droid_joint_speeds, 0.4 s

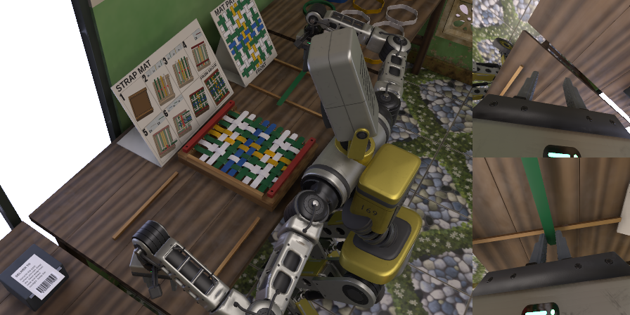R joints 89 77 -78 90 -90 101 -82, 415 -467 56, 0 0 -100, 100 8 0, 18. L joints 109 105 -84 104 92 -115 -62, 257 537 107, 0 0 -100, 88 48 0, 50. Torso joints 237. Base. Camera -202 878 1206, 38 -53 -76, -82 -58 0

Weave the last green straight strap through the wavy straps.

[0.04, -0.58, 0.03, -0.49, -0.10, 0.04, 0.18, 0.87, 0.00, 0.00, 0.00, 0.00, 0.00, 0.00, 0.00, 0.55, -0.001, 0.000, 0.000, 0.000]
